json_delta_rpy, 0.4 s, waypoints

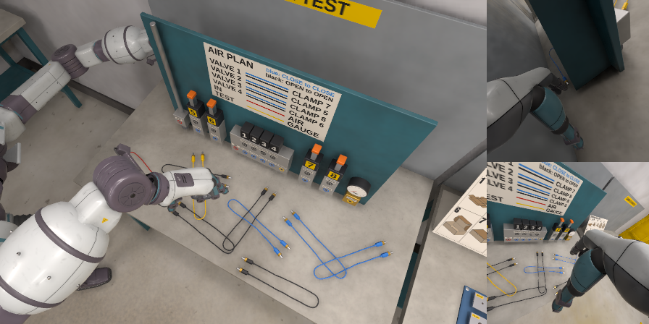R 799 -327 1218, 0 0 -100, 100 0 0, 83, tips 21 -14 152, 22 125 154, 8 54 93. L 894 393 866, 3 24 -97, -68 71 16, 119, tips 22 13 152, 30 -129 154, 6 -130 155. Base. Camera 833 -643 1949, 13 45 -88, 95 -32 -3

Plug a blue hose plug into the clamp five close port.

{"right": {"position": {"x": -0.3, "y": 0.1, "z": 0.1}, "rotation": {"roll": 0.1, "pitch": 0.0, "yaw": 0.0}, "thumb": {"thumb_x": -0.1, "thumb_y": 0.3, "thumb_z": 0.1}, "index": {"index_x": -0.2, "index_y": 4.1, "index_z": -1.6}, "middle": {"middle_x": 0.6, "middle_y": 0.4, "middle_z": 0.6}}, "left": {"position": {"x": 22.3, "y": -29.1, "z": -5.2}, "rotation": {"roll": 0.5, "pitch": -0.7, "yaw": 0.3}, "thumb": {"thumb_x": 0.0, "thumb_y": 0.3, "thumb_z": 0.1}, "index": {"index_x": -0.3, "index_y": -0.9, "index_z": -0.2}, "middle": {"middle_x": -0.2, "middle_y": 0.1, "middle_z": -0.1}}, "base": {"forward": 0.0, "left": -0.1, "turn_left": 0.0}}
